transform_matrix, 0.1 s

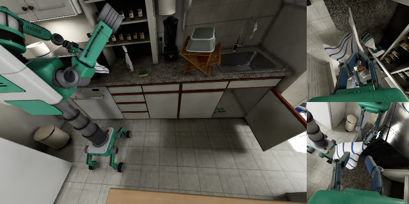R 471 -175 1219, -8 71 -69, 93 30 21, 44. L 466 -90 1193, 37 -52 -77, 93 15 34, 3. Base. Camera -465 -813 1581, 65 14 -75, 8 -99 -12
right matrix: -0.356 0.932 -0.076 0.471 0.632 0.300 0.715 -0.175 0.689 0.206 -0.695 1.219; gripper: 0.044
left matrix: 0.067 0.927 0.368 0.466 0.840 0.147 -0.522 -0.090 -0.538 0.344 -0.769 1.193; gripper: 0.003
base: 0.000 0.000 0.000

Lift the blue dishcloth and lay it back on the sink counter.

right matrix: -0.355 0.932 -0.076 0.471 0.632 0.299 0.715 -0.175 0.689 0.206 -0.695 1.219; gripper: 0.050
left matrix: 0.068 0.927 0.368 0.466 0.840 0.146 -0.523 -0.091 -0.538 0.344 -0.769 1.192; gripper: 0.000
